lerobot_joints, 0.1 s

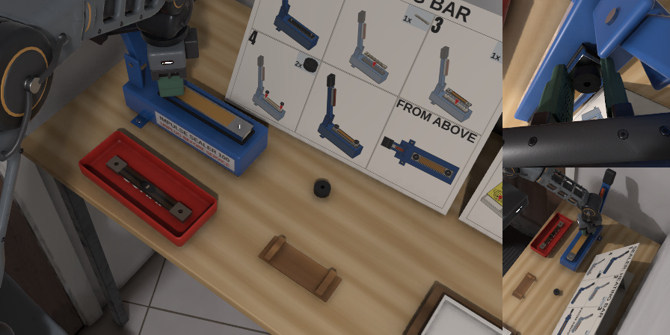R joints -18 34 85 0 61 -120, 551 162 92, 1 0 -100, 66 75 0, 31. Torso joints 405. Camera 107 -375 815, 45 37 -81, 65 -76 2
{"j1.pos": -18.2, "j2.pos": 33.7, "j3.pos": 84.9, "j4.pos": -0.1, "j5.pos": 61.0, "j6.pos": -120.2, "grip.pos": 33, "t1.pos": 405.0}

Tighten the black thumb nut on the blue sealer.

{"j1.pos": -18.1, "j2.pos": 33.8, "j3.pos": 84.8, "j4.pos": 0.4, "j5.pos": 61.4, "j6.pos": -111.1, "grip.pos": 20, "t1.pos": 405.0}
